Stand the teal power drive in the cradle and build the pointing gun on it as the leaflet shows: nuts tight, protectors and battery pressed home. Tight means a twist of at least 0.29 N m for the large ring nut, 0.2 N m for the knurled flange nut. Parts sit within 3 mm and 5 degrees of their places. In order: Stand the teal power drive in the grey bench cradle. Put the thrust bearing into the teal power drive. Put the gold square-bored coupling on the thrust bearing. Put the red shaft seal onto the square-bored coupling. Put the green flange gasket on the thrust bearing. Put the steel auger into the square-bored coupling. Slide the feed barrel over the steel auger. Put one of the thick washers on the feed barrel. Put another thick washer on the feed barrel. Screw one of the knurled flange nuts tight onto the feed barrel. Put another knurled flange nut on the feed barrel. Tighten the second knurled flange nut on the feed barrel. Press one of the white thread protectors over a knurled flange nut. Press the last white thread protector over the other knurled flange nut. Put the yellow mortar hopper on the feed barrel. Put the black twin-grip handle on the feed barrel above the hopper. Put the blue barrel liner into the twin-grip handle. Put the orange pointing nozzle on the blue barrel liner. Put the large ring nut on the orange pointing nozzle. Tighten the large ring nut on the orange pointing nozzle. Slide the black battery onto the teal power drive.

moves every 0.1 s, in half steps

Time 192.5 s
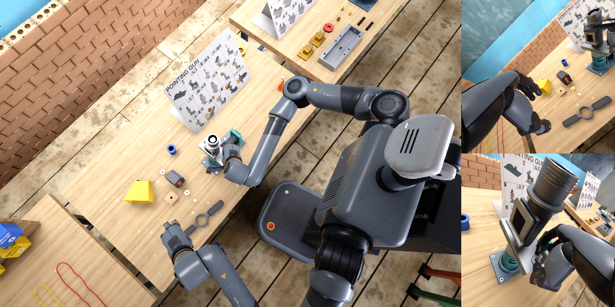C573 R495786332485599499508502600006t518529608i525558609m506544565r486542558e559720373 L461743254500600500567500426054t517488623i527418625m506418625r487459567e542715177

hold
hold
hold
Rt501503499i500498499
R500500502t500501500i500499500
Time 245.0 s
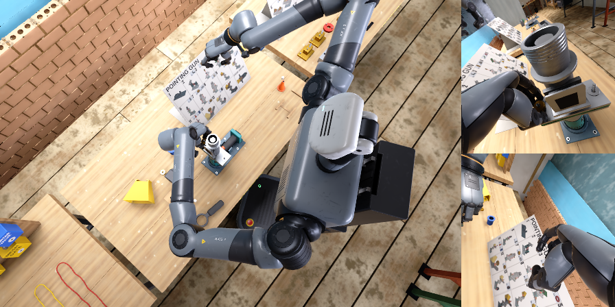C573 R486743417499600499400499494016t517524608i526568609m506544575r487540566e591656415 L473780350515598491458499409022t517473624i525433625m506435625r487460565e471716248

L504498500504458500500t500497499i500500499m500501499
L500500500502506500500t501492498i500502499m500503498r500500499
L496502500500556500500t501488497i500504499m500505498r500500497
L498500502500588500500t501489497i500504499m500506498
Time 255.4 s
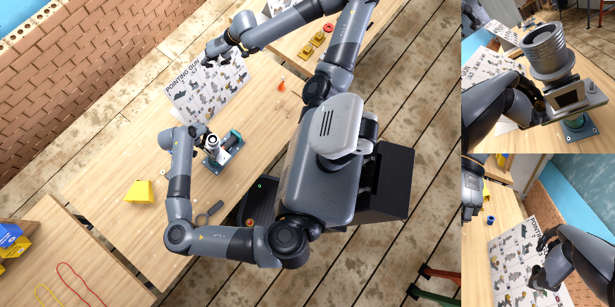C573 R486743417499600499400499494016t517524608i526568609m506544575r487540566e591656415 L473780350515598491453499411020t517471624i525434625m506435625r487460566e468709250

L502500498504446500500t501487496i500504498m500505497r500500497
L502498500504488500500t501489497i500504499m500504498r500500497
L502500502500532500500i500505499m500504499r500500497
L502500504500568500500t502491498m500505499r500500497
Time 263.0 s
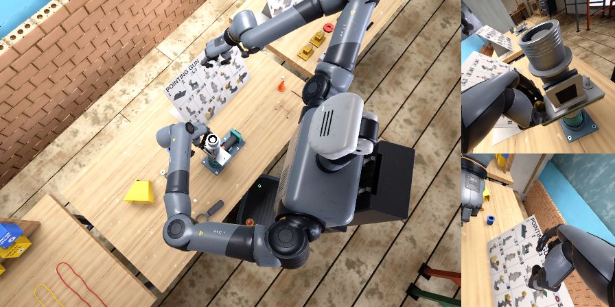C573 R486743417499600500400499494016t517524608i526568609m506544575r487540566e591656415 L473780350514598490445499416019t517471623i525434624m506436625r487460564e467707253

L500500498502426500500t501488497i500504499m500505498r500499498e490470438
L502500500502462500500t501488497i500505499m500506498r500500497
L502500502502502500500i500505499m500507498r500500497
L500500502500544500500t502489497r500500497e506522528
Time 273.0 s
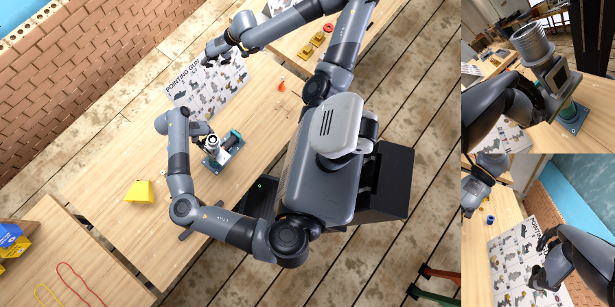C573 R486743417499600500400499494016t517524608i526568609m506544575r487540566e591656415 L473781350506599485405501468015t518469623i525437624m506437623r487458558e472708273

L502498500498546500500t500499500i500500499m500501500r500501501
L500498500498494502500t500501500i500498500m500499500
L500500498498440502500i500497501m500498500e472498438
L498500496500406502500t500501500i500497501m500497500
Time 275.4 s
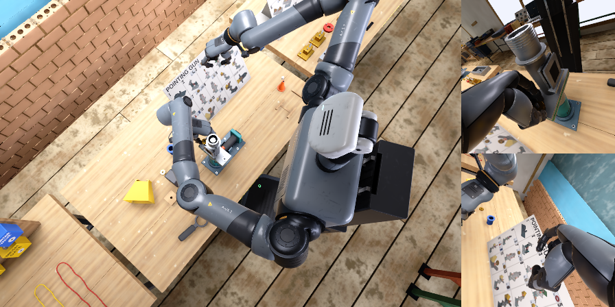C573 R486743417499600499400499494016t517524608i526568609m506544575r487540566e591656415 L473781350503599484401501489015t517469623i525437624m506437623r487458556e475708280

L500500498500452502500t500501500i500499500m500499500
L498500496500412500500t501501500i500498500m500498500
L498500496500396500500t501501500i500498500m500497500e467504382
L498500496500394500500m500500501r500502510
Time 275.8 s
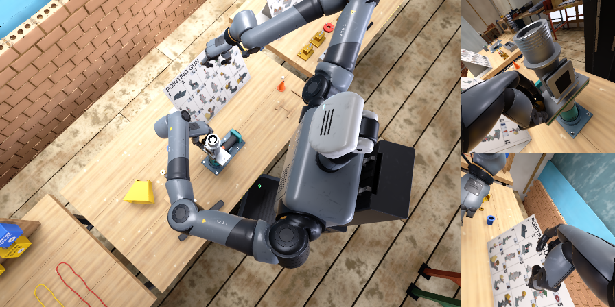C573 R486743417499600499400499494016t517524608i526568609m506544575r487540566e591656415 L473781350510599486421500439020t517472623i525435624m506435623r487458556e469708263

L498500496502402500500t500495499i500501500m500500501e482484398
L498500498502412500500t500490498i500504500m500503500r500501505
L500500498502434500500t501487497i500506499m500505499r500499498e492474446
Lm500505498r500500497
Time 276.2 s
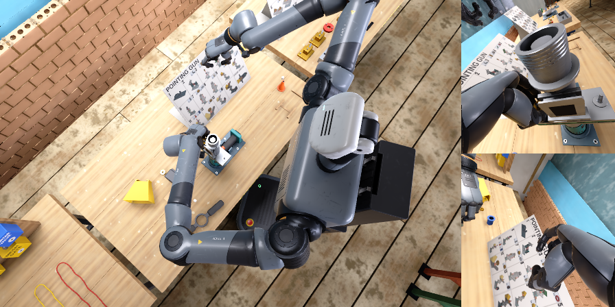C573 R486743417499600499400499494016t517524608i526568609m506544575r487540566e591656415 L473780350517599495473500404016t516468623i525435625m506436624r487460564e466704246

L500500502500512500500t502489497i499507498m500505498r500500497
L500502502500552500500t502491497i499506498m500504498r500500497e506524538
L500500502500578500500t502492498m500503499
L502500502500592500500t501493499i500505499m500502500r500499497
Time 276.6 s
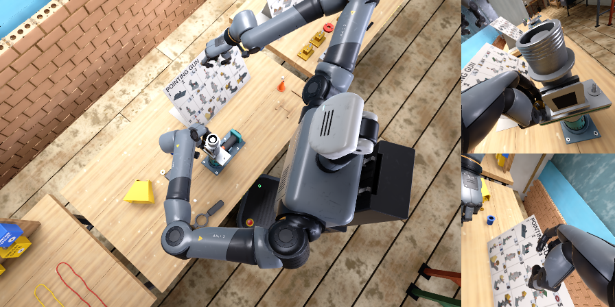C573 R486743417499600500400499494016t517524608i526568609m506544575r487540566e591656415 L473781350514599491445500416015t518468623i525436624m506437624r487459560e467707253

L504500502500602500500t500492498
L504500502498608500500r500499498
L504500500498604500500t500494498i500504499m500501500e539492622
L504500498498568498500t500498500i500501500
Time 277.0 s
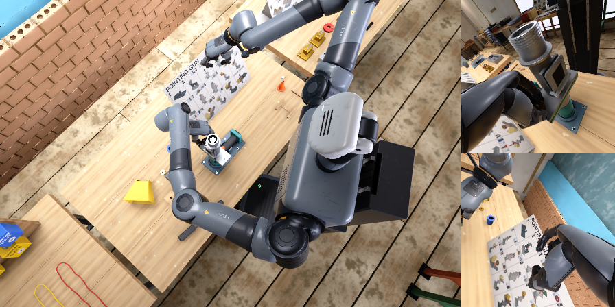C573 R486743417499600500400499494016t517524608i526568609m506544575r487540566e591656415 L473781350504599485402501478015t518468623i525436625m506437624r487458557e473708276

L504500498498526500500t501500500i500499500m500499500r500501501
Lt500501500i500498500m500498500
Li500497500m500497500
L500500498t500501500i500497500m500497500
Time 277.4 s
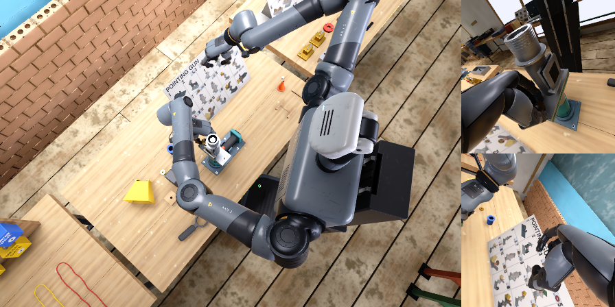C573 R486743417499600500400499494016t517524608i526568609m506544575r487540566e591656415 L473781350502599484401501489020t518471624i525434625m506435624r487459558e475708280

Lt500502500i500496500m500496500
Lt500503500i500498500m500496500
hold
Lt500501500
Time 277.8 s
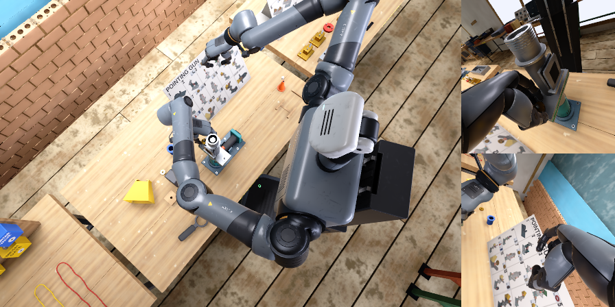C573 R486743417499600499400499494016t517524608i526568609m506544575r487540566e591656415 L474781350502599484401500489026t517474624i526431625m506431624r487459558e475708280

hold
Lm500501500
hold
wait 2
L500500498510498500500
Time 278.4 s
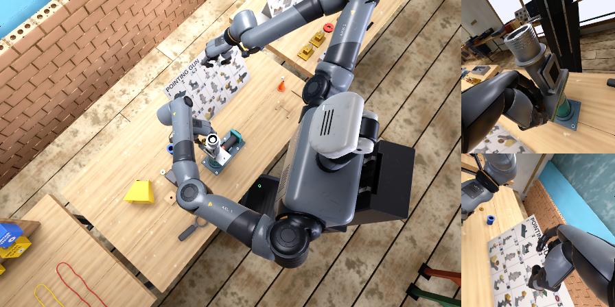C573 R486743417499600500400499494016t517524608i526568609m506544575r487540566e591656415 L473781350502599484401500489026t517474624i526431625m506432624r487459558e475708280

L498500498518490502500
L498500496514456504500t500501500r500500503
L500500498504422502500i500499500r500500504e472506408
L498500498500406500500t500502500m500499501r500500506
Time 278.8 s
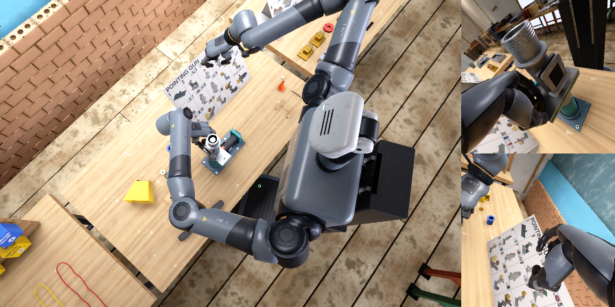C573 R486743417499600499400499494016t517524608i526568609m506544575r487540566e591656415 L473781350503600492409500459027t517475624i526431625m506432624r487459561e470709265

L500500498502406498500e480490404
L500500498502408500500r500500503
L500502498500412500500
L502500500502440498500
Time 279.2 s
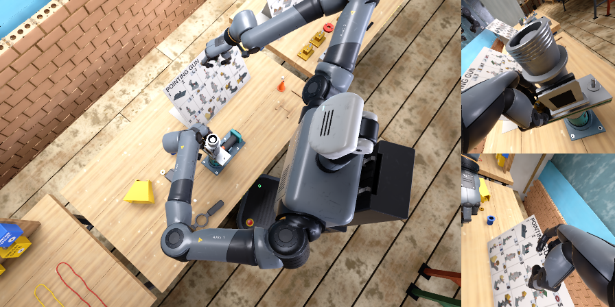C573 R486743417499600499400499494016t517524608i526568609m506544575r487540566e591656415 L473781350507600496456499410029t517476624i526430625m506431624r487459565e467706247

hold
Lr500500501
hold
hold
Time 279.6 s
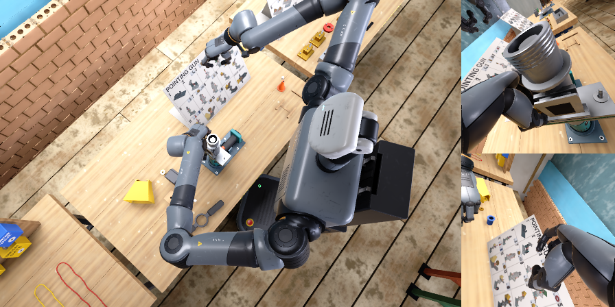C573 R486743417499600500400499494016t517524608i526568609m506544575r487540566e591656415 L473781350508600497465500406029t517476624i526430625m506431625r487459566e467705245

hold
L504498498500498500500
L506496498
hold
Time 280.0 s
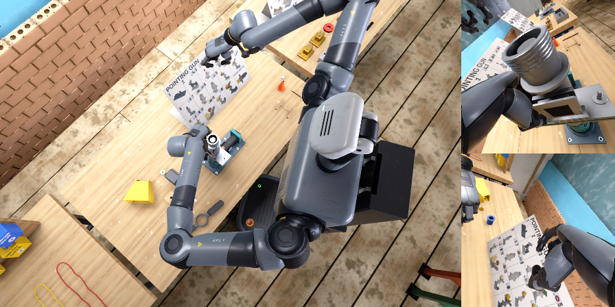C573 R486743417499600500400499494016t517524608i526568609m506544575r487540566e591656415 L474780350508600497466501406029t517476624i526430625m506431625r487459566e467705245

hold
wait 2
L500500498t499497500i500503500m500503500
Lt499495500i499505500m500505500
Lt500495500i499505500m500505500
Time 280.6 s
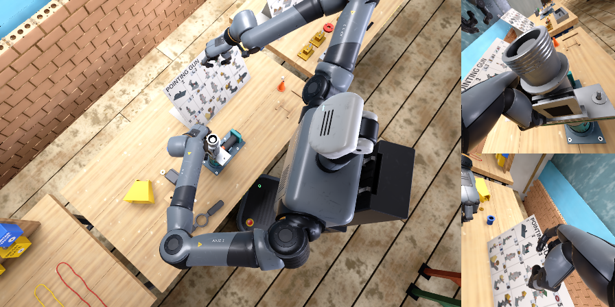C573 R486743417499600500400499494016t517524608i526568609m506544575r487540566e591656415 L474780350508600497466500406024t517473624i525433625m506433625r487459566e467705244

L500500500t500495500i499506500m500505500
Lt500495500i499506500m500501500
Lt500500499i499506500
Lt501492498i500504499m500505499
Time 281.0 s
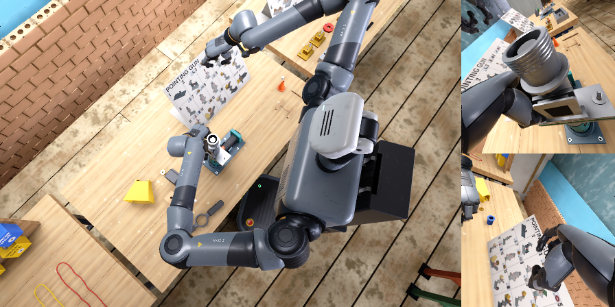C573 R486743417499600500400499494016t517524608i526568609m506544575r487540566e591656415 L474780350508600497466501406018t517471624i525438626m506435625r487459566e467705244

Lt502478492i499510496m500512495r500500498
L498502500500502500500t503471489i499513494m500514493r500500497
L498500500500518500500i499513495m500513494
L498500500500534500500t503471489i499514495m500515494r500500497
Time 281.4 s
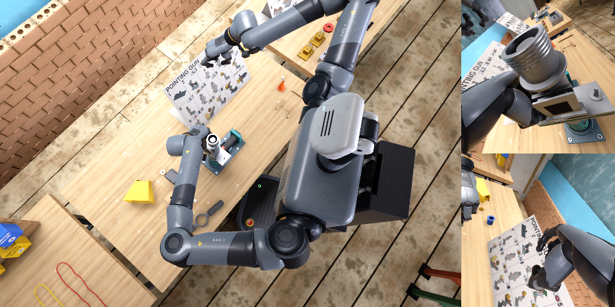C573 R486743417499600500400499494016t517524608i526568609m506544575r487540566e591656415 L474780349508600497457500410013t517468623i525440624m506437624r487459563e467705245

L498498502500542500500t503469486i499515494m500517492r500500497
L498498502500544500500t504466484i499517493m500519491
L498498502500544500500t504464482m500520490r500500497
L498498502500540500500
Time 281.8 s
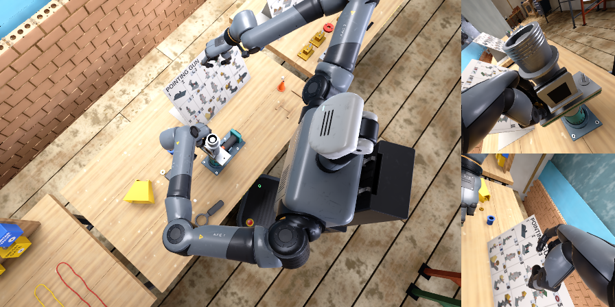C573 R486743417499600500400499494016t517524608i526568609m506544575r487540566e591656415 L474780349507600495431501428010t518466623i525442624m506437624r487459560e468708252

L498498502500526500500t503465483r500499497
hold
hold
Lr500499499
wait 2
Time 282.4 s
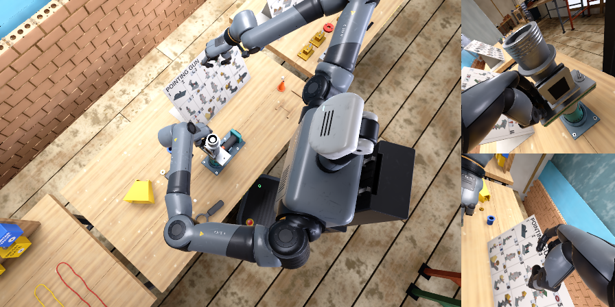C573 R486743417499600500400499494016t517524608i526568609m506544575r487540566e591656415 L474780349506600494426501433010t518466623i525442624m506437624r486458557e468708255

L498498504500516500500e502496520
L498498504500532500500
L500498504500538500500
L500498504500536500500
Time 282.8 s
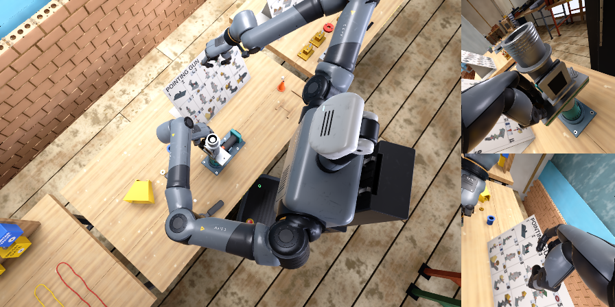C573 R486743417499600500400499494016t517524608i526568609m506544575r487540566e591656415 L474780349505600493414501448010t518466623i525442624m506437624r486457557e469708261

L500498504500522500500
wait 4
Lt500481493i499507497m500511495
Lt500499500i500501500m500501500
Lt500501500i500499500m500499500
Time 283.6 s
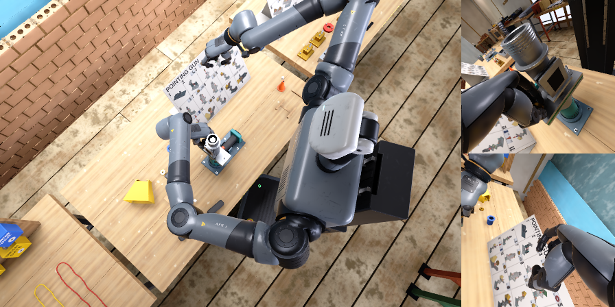C573 R486743417499600500400499494016t517524608i526568609m506544575r487540566e591656415 L474780349505600493410501457012t518468623i525441624m506436624r486457557e470709264

Lt500501500i500499500m500499500
Lt500501500i500498500m500498500
Lt500501500i500498500m500497500
Lt499507500i501492500m500493500r500501504
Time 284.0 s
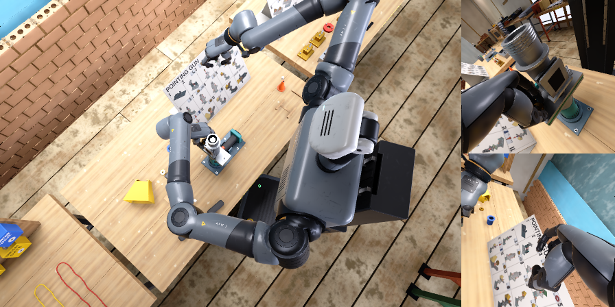C573 R486743417499600500400499494016t517524608i526568609m506544575r487540566e591656415 L474780349504600493410501457018t518470624i525438624m506434625r486457557e470709264

Lt499508499i501491500m500495500r500501505
Lt499506500m500499500r500501505
Lt499501500i500497501r500501505
Li500500501r500501505
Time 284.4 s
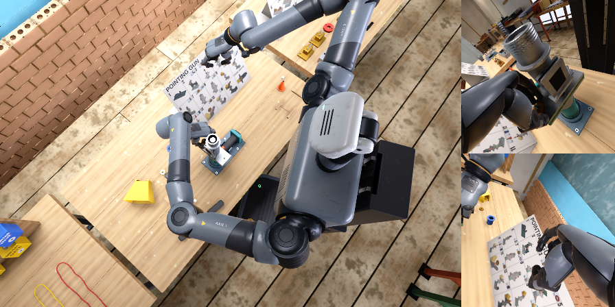C573 R486743417499600500400499494016t517524608i526568609m506544575r487540566e591656415 L474780350504600493410501457031t517477623i526430624m506430625r487459563e470709264

Li500501500
hold
hold
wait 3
L500500500500490500500
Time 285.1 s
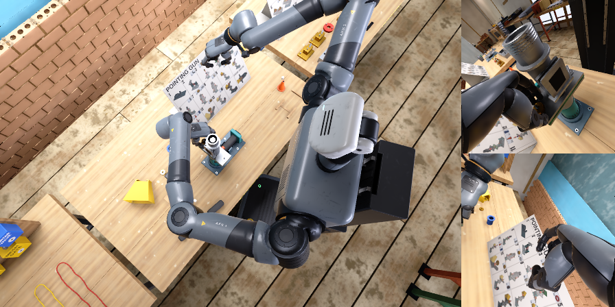C573 R486743417499600500400499494016t517524608i526568609m506544575r487540566e591656415 L474780350504600493410501457029t517476623i526431624m506431625r487460566e470709264

L500500500500456502500e488492454
L500500498500420502500
L500500496500408500500
L500500496502412500500e490476430
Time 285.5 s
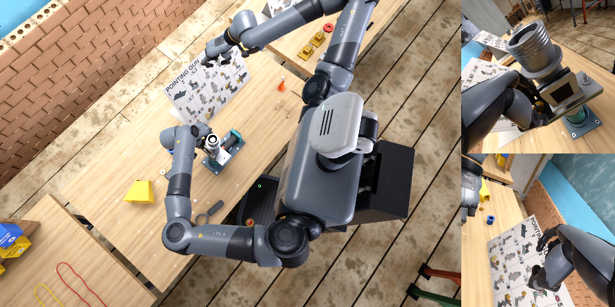C573 R486743417499600499400499494016t517524608i526568609m506544575r487540566e591656415 L474780350507600494441499419029t517476623i526431624m506431625r487460566e467706251

L502498500502438500500
L504498502502474498500
L502500502502494498500
hold
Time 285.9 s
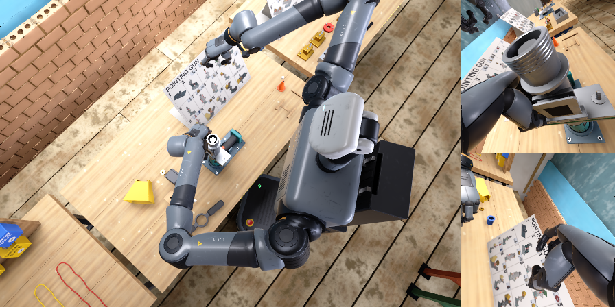C573 R486743417499600499400499494016t517524608i526568609m506544575r487540566e591656415 L474780350509600497466500406029t517476623i526431624m506431625r487460566e467704245

L500500500
hold
Lm500501500
Lt500495500i500504500m500505500
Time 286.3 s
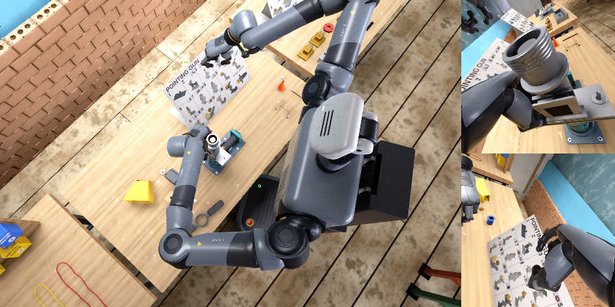C573 R486743417499600500400499494016t517524608i526568609m506544575r487540566e591656415 L474780350509600497466501406029t517476623i526431624m506431625r487460566e467704245

Lm500505500
Li500504500m500505500
Lt500496500i500504500m500505500
Lt500496500i500504500m500505500
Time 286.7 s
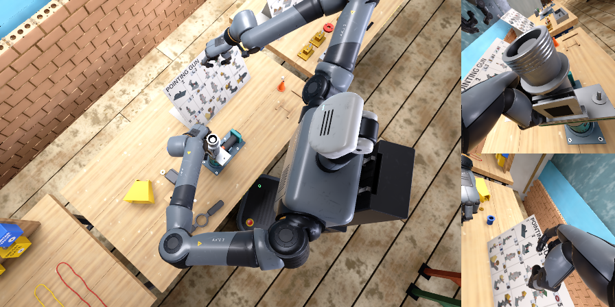C573 R486743417499600500400499494016t517524608i526568609m506544575r487540566e591656415 L474780350509600497466501406019t517472624i525435624m506436625r487460566e467704245

Lt500501500i500504500m500500499
Li500505500
Lt501490498i500503499m500507498
Lt503474492i499510496m500514495r500500497
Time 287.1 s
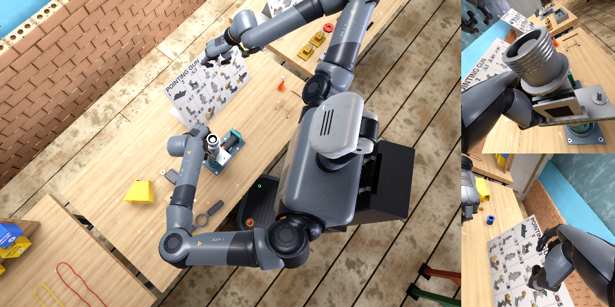C573 R486743417499600500400499494016t517524608i526568609m506544575r487540566e591656415 L474780350509600497466501406017t517471624i525438625m506437624r487460566e467704245

Lt503471489i499513495m500515494
L498500500500510502500m500515493r500500497
L498500500500528502500m500516493r500500497
L498500500500540500500t502472489i499513495m500517493r500500497
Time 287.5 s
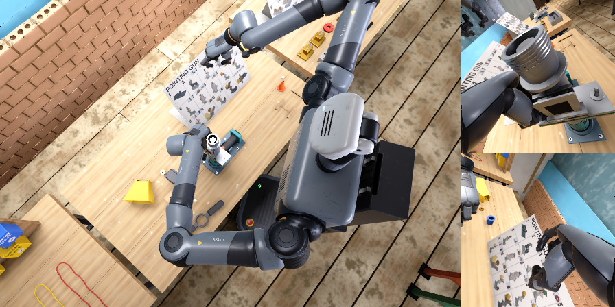C573 R486743417499600500400499494016t517524608i526568609m506544575r487540566e591656415 L474780350508600497457500410013t518468623i525440624m506438625r487460563e467705247

L498500500500544498500t502469486i499515494m500519491r500500497
L498500502500544500500t502466484i499516493m500521490r500500497
L498500502500544500500t503464482i499517493m500521489
L500498502500532500500r500499498
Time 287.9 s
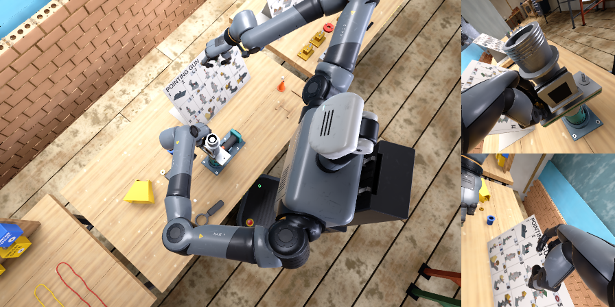C573 R486743417499600500400499494016t517524608i526568609m506544575r487540566e591656415 L474780350506600495430501429011t518467623i525441623m506438625r487460559e468707254

L500498502498514500500t502465483i499515494m500522489r500499498
hold
hold
Lr500499499
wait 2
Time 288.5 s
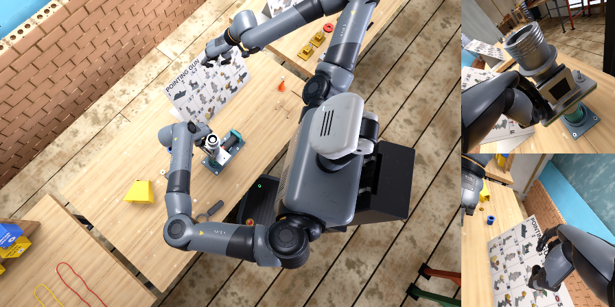C573 R486743417499600500400499494016t517524608i526568609m506544575r487540566e591656415 L474780349506600494426501433011t518467623i525442623m506438625r486458556e468708256

L498500502500516500500e502496518
L498498502500532500500
L498498502500538500500
L498500504500536500500
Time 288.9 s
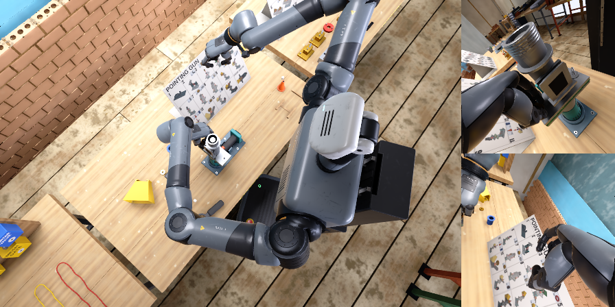C573 R486743417499600500400499494016t517524608i526568609m506544575r487540566e591656415 L474780349505600493415501448011t518467623i525442623m506438625r486458556e469708261

L500498504500524500500
Lt501465482i499514494
hold
hold
